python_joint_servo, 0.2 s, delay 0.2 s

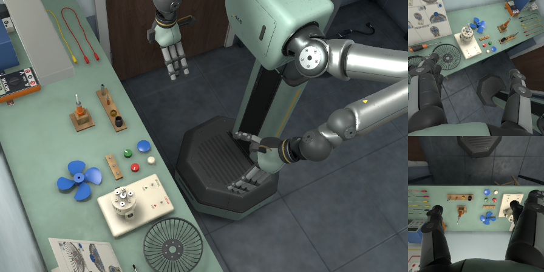R joints 126 24 -94 118 -84 34 95, 406 -64 1178, 0 0 -100, 0 100 0, 126, tips 0 -76 145, 23 95 135, 0 74 147, -23 95 135. L joints 32 129 -34 130 -21 35 -161, 431 359 1201, 47 -49 -73, -57 -80 18, 126, tips 0 76 145, 23 -74 147, 0 -74 147, -23 -74 147. Torso joints 780. Base. Camera 908 705 2250, -36 -37 -86, -83 55 11
right.servo_j([2.194, 0.424, -1.644, 2.063, -1.461, 0.587, 1.651])
right.gripper.move(0.126)
right.move_thumb(0.000, -0.076, 0.145)
right.move_index(0.023, 0.095, 0.135)
right.move_middle(0.000, 0.074, 0.147)
right.move_ring(-0.023, 0.095, 0.135)
left.servo_j([0.560, 2.254, -0.589, 2.276, -0.369, 0.610, -2.813])
left.gripper.move(0.126)
left.move_thumb(0.000, 0.076, 0.145)
left.move_index(0.023, -0.074, 0.147)
left.move_middle(0.000, -0.074, 0.147)
left.move_ring(-0.023, -0.074, 0.147)
torso.move(0.780)
base.move(0.000, 0.000, 0.000)

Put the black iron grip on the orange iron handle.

right.servo_j([2.215, 0.414, -1.684, 2.068, -1.429, 0.575, 1.606])
right.move_thumb(0.000, -0.075, 0.145)
right.move_index(0.023, 0.102, 0.130)
right.move_ring(-0.023, 0.102, 0.130)
left.servo_j([0.560, 2.254, -0.589, 2.276, -0.369, 0.611, -2.813])
